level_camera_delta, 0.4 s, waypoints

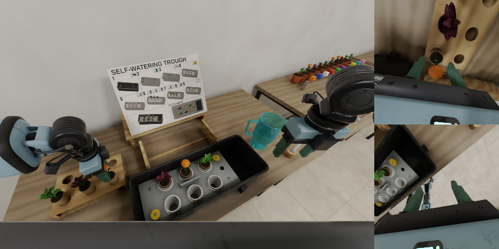R 303 341 218, 0 100 1, 100 0 0, 69. L -298 472 223, 0 100 0, -48 0 88, 57. Base. Head 0 46. Camera 1414, 0 72 70, 100 0 0

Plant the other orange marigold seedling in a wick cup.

R500500500 L501539500500499500498 B500500500
